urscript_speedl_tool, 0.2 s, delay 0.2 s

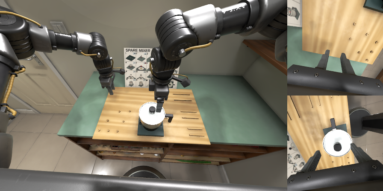R 66 377 292, 0 100 0, -4 0 -100, 90. L -196 476 449, 0 100 0, -4 0 -100, 34. Base. Camera 620, 0 76 65, 100 0 0

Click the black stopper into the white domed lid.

speedl(in_tool([0.196, -0.048, -0.111, 0.00, 0.00, 0.00]), a=5) # right
rq_move(47) # right
speedl(in_tool([0.000, 0.000, 0.000, 0.00, 0.00, 0.00]), a=5) # left
rq_move(177) # left
set_base([0.000, 0.000, 0.00])
